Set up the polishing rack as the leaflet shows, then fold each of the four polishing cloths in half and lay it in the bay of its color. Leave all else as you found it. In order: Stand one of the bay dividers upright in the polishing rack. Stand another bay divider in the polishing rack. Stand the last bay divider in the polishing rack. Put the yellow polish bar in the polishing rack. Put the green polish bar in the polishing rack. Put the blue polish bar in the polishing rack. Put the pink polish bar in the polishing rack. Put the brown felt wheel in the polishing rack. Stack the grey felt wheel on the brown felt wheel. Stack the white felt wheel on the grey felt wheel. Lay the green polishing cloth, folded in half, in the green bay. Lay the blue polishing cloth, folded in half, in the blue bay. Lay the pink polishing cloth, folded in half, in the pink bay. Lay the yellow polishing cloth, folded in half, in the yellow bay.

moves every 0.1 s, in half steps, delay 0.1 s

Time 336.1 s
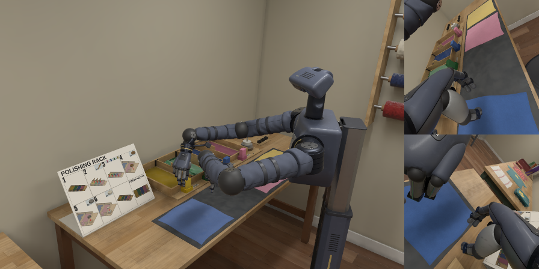C522 R486718631500600500467500405042t515518624i523576626m506575625r490540566l479539560e558675697 L521717617500600501468500405042t515481624i524425625m507425625r490460566l478461559e530653520

R500526473500512500500 L496520459499512499500
R499528475500512500500 L494520462499512499500
R496528478500512503500 L494524462500512500500
R497530479500512503500 L494526462500510500500
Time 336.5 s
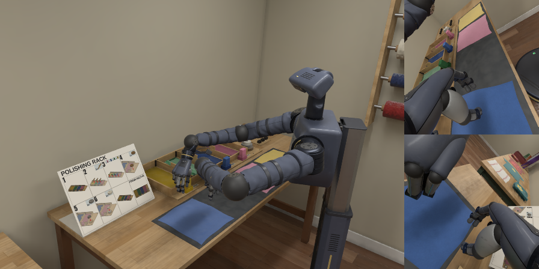C522 R486724626500600500459500409042t515518624i523576626m506575625r490540566l479539560e558678694 L520721608500600500459500409042t515481624i524425625m507425625r490460566l478461559e533655515

R500530479500512500500 L495528463500510500500
R500534482500512500500 L498530463500512500500
R498536485500512500500e502510489 L499532465497512500500
R498534487500510500500 L498534469497512500500
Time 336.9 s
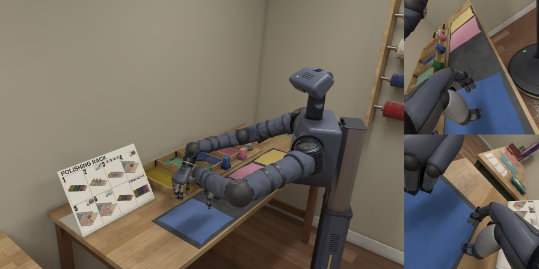C522 R486731621500600500450500413042t515518624i523576626m506575625r490540566l479539560e559681691 L519728599500600501451501413042t515481624i524425625m507425625r490460566l478461559e536659511

R499532489500510500500 L496536475500512500500
R500536492500512500500 L495540479500512500500
R498536493500512500500 L495544482500512500500e499514507
R498536496500512500500 L496546486500512500500
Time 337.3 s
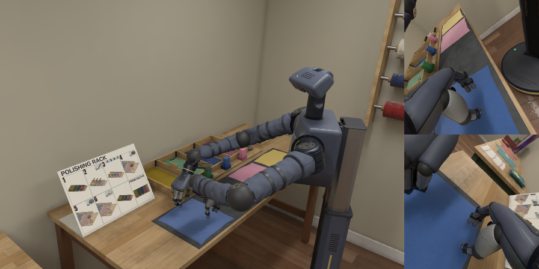C522 R485740619500600500442500418042t515518624i523576626m506575625r490540566l479539560e559685688 L518738593500600500442500418042t515481624i524425625m507425625r490460566l478461559e537663511

R499534499500512500500 L498544490500510500500
R501528501500510500500 L500536494500508500500
R501518501500506503500 L500524497500506500500
R501510501 L503512500
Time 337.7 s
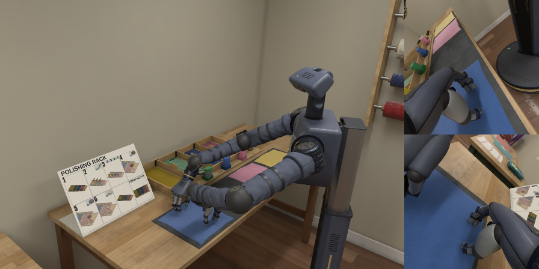C522 R485746619500600500436500423042t515518624i523576626m506575625r490540566l479539560e561688687 L518746592500600500437501422042t515481624i524425625m507425625r490460566l478461559e536667513

L501504501499502501500
R500500500
L500498500500500500500
L500500500
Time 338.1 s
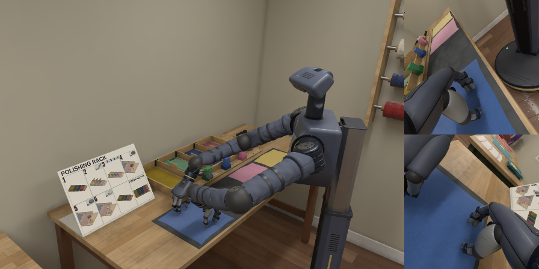C522 R485746619500600500436500423042t515518624i523576626m506575625r490540566l479539560e561688687 L518746592500600500436500423042t515481624i524425625m507425625r490460566l478461559e536667514

R500502500 L500502500
R500506500 L500506500
R500508500 L500506500
R500508500 L500506500
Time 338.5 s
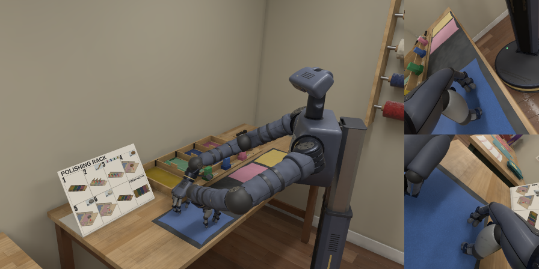C522 R485748619500600500436500423042t515518624i523576626m506575625r490540566l479539560e561689686 L518747592500600500436500423042t515481624i524425625m507425625r490460566l478461559e536668514

R500506500 L500508500
R501506501 L500508500
R501508501 L500508500
R501510501 L500508500
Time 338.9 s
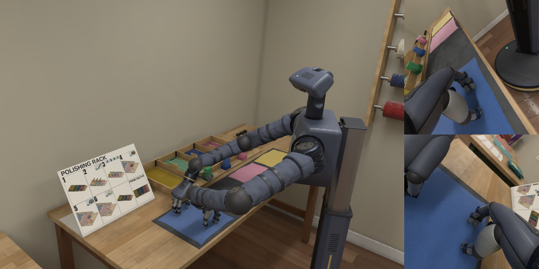C522 R485749619499600500436499423042t515518624i523576626m506575625r490540566l479539560e561689686 L518749592500600500436500423042t515481624i524425625m507425625r490460566l478461559e536668514

hold
Ri501499499 L500508500m499499501
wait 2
Lt501500501i500499501
Rt501500500 Lm499498501
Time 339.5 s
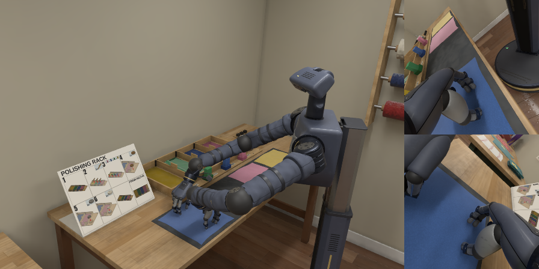C522 R485749619499600500436500423042t514518624i524575625m506575625r490540566l479539560e561689686 L518749592500600500436500423042t514482624i524425625m506426625r490460566l478461559e536669514

Rt501504500i500497500m500496500 Lt501496501i500503501m500503501
Rt501505500 Lt501494500i500505500m500505500
Ri499496500m500495500 Lt500493500i500506500
Ri500497501m500495500 L500508497t500491499i500507499m500506499
Rt500505500i500497501m500495500 Lt500496499i500507499m500505500
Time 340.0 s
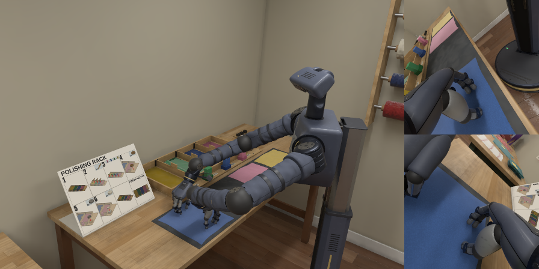C522 R485749619499600500436500423036t515520624i524571625m506571625r490540566l479539560e561689686 L518749592500600500436500423036t515480625i524428626m506430625r490460566l478461559e536669514

Ri500496500m500495500 Li500502499m500505500
Rt500501500i500494500m500495500 Lm500505500
Ri500494500m500495500 Lm500505500
Ri500494500m500495500 L497508497m500505500
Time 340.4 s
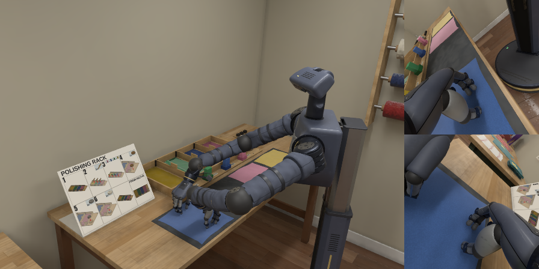C522 R485748619499600500436499423032t515519625i524567626m506564625r490540566l479539560e561689686 L518749592500600500436500423033t515479624i524429625m506434626r490460566l478461559e536669514

Ri500493500m500495500 Lt501490498i499504499m500504498r500500499
Ri500492499m500495500 L497510495t502481495i499509498m500509496r500500497l501499498
Ri500498499m500495500 Lt503474492i498512497m499512494
Rm500495500 L500506497m500509496r500500497l501499497
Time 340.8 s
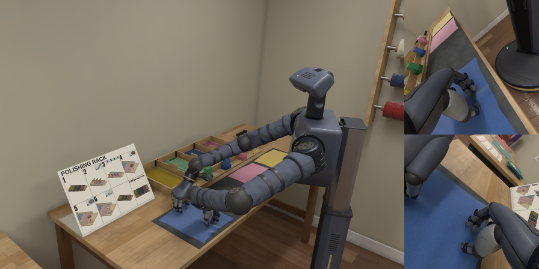C522 R485748618499600499436499423027t515519625i524564626m506558625r490540566l479539560e561689686 L518749592500600501436501423011t516463620i524432624m506442622r490460564l479461558e536669514

R503512503m500495500 L498506496t501488497i499512498m500506499r500500497l501500498
Rm500495500 Li500507499m500505500l500500498
Rm500495500 L499506499t500495499i500506499m500506500r500500497l500500498
Rm500495500 Lt500493497i499507498m499507498l500500498
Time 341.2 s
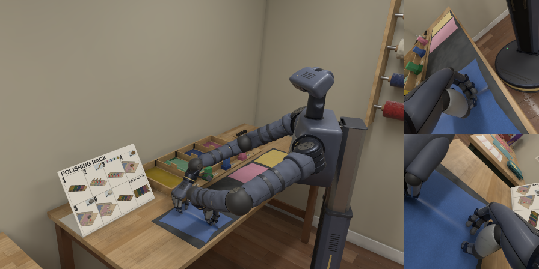C522 R485748618499600500436499423024t514520625i524565625m506553626r490540566l479539560e561689686 L518749592500600501436500423000t517455619i523441623m506445622r490460560l479460555e536669514

Rt501504500m500499500 L498508496t500491497i499508498m500508498r500499497l500499498
Rt501514498i499495499m499495497r500500499l500501499 Lr500499497l500499498
Rt502523494i498490497m499490494r500500497l500500497 Lt500491497i499508498m500508498l500499498
R501510501500502497500t503530491i498487496m499487493 L498510496t500490496i499509497m499509497r500499498l500499498
Rr500500497l501500497 Lt500489495i499509497
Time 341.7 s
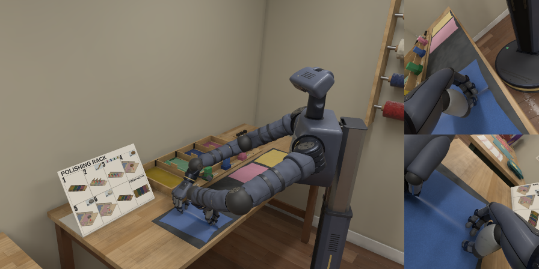C522 R485749619499600500436500423014t515524624i523560624m506548623r490540565l479539559e561689686 L518749592500600501436500423000t517455620i523442624m507447623r490459558l479459553e536669514

Rt501514496i499493498m499494498r500500497l501501497 Li498510497m499509496r500499499l500499499
Ri499494499m498494498 Lr499499499
R500500500t497490505i501505503m500503504r500500504l500500504 L500500500500500500500 B500500500
Rt497495504i501502503m500504504 Lt501488495m500509496r500499499
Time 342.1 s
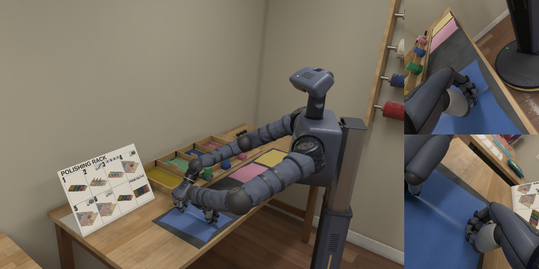C522 R485749619500600500436500423000t518543620i522553623m506542621r490540561l479540555e561689685 L518749592500600501436500423000t517455620i523442624m506448623r490458556l478458551e536669514

Rt497497503i501501502
Rt497500502i501500502l500500501 Lt501487495i499510496r500499500
Rt498502501i501498501 Lm499509496
Rt497499501i501499501m501506501
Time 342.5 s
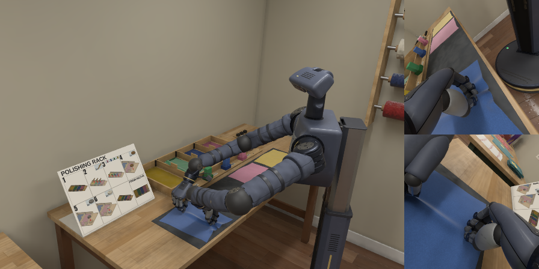C522 R485749618500600500436500423000t517540624i523552625m506545624r490540566l479539560e561689686 L518749593500600501436501423000t517455620i523443624m507448624r490457556l478458551e536669514

R500502500t497489500i502515501m501514500 Lt500486494i498511496
R499496499t496477499i501523499m501524501 Lm499510495
R499492499t497468498i500533497m500523500
Rt499480499i498524497m499520500 Lm498510495
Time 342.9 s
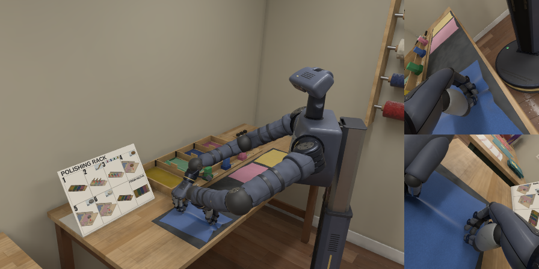C522 R485748618500600500436500423013t515532624i525562626m507558625r490540566l479539560e561689686 L518749593500600501436501423000t517455621i524443625m507449624r490457556l478458551e536669514

Rt501493500i499508500
Rt501503501i500497502 Lt500485494
Li498512496m499510495
hold
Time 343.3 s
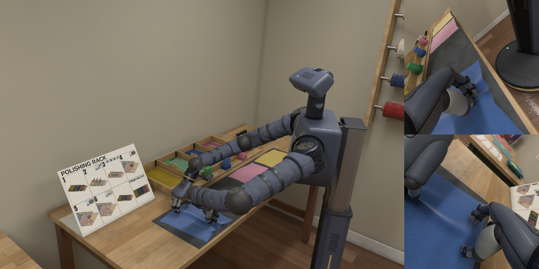C522 R485747618500600500436500423051t515513624i523582625m506577625r490540566l479539560e561689686 L518749593500600501436501423000t517454621i523443625m505449624r490457556l478458551e536669514

hold
Ri500499500 Lt501485493m501510494
L499504499i497512495
R500504500 Lm500511494
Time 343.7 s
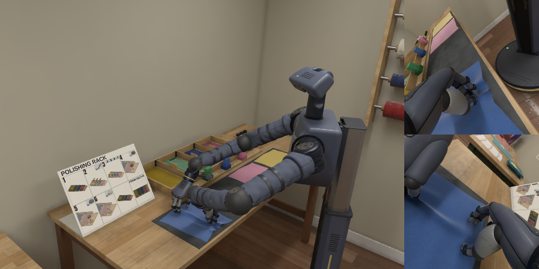C522 R485747618500600500436500423047t515516624i524578626m506578625r490540566l479539560e561689686 L518749593500600501436501423000t517454621i524444625m505450624r490457556l478458551e536669514

R500506500 Lt501484493
R500508500 Li497513495
R499508499
R499510499
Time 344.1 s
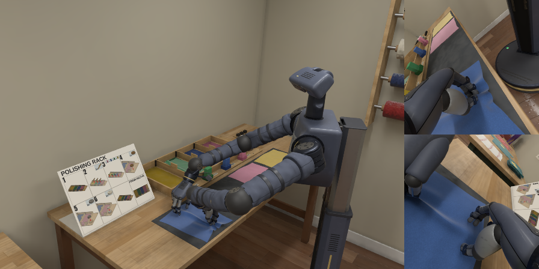C522 R485749618500600500436500423047t515516624i524578625m506578625r490540566l479539560e561689685 L518749593500600501436501423000t518454621i524443625m508449625r490457556l478458551e536669514

R500512500
Ri500501500
hold
Rt500502500
Ri500502500
hold
Rm501500501
Rt501502500
hold
Rt500503500i500500501m500499500
Rt500506500i500496500m500495500
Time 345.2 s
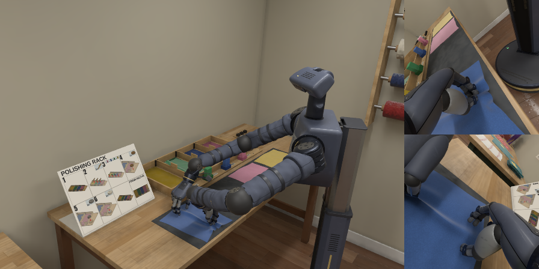C522 R484749618500600500436500423048t515515624i524578625m507577625r490540566l479539560e561689685 L518748593500600501436500423000t518454621i524443626m508450625r490457556l478458551e536669514

Ri500495500
Ri500494500m500495500
Rt500501500m500495500
Ri500494500m500495500
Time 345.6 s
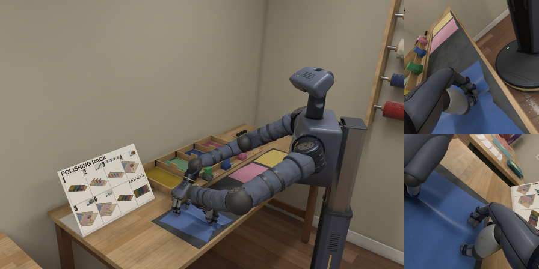C522 R485749618500600500436499423044t515515625i524576626m506572625r490540566l479539560e561689685 L518748593500600501437500423000t518454621i524443626m508450625r490457556l478458551e536669514

R501510501i500493500m500495500
Ri500498499m500495500
R503512503m500495500
Rm500495500
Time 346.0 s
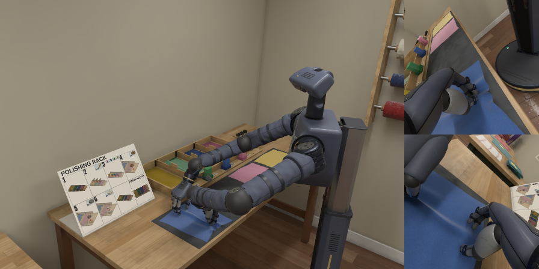C522 R484749618500600499436499423041t515514625i524574626m506566625r490540566l479539560e561689685 L518748593500600501436501423000t518454621i524443626m508449625r490457556l478458551e536669514

R501512501t500501500m500495500
Ri500501500m500495500
Rm500497500
Rt501507499i500498500m500498499
Rt501512499i500496500m500496498r500500497l500500498
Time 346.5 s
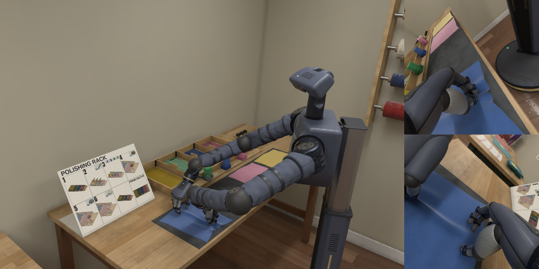C522 R484749618499600499436499423040t515514625i524574625m507563626r490540566l479539560e561689685 L518748593500600501437501423000t518454621i524443626m508449625r490457556l478458551e536669514

Rt501516498i499494499m499494497
Rt502526495i499490498m499490496r500500497l501500497
Rt503534490i498484496m499488494r500500497
Rt503530492m500491497l501500497
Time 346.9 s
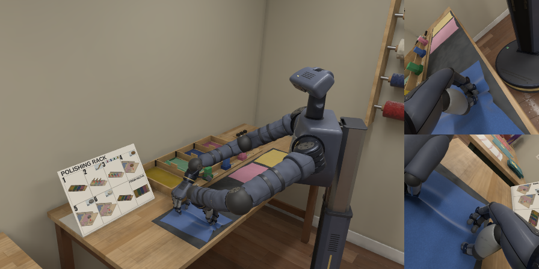C522 R485749619500600500436500423021t515525623i523566624m506555622r490540563l479539557e561689685 L518748593500600501436500423000t517454621i524443626m508450625r490457556l478458551e536669514

Rt501511497i500494499m500495499r500500497
Rt499497502i501499501m500498501r500500497l500500498
Rt498494503i501500502m500498502l500500498
Rt498493503r500501497l500500498
